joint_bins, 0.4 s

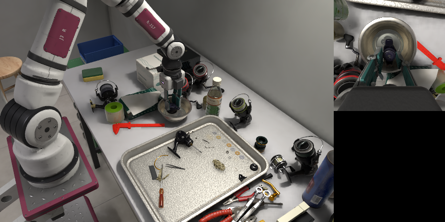R joints -26 33 -24 112 21 39 73, 799 55 56, 0 -1 -100, -100 -9 0, 32. Torso joints 305. Camera 366 -617 722, 39 64 -66, 85 -52 0

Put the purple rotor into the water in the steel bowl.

131 134 131 129 131 122 125 100 128
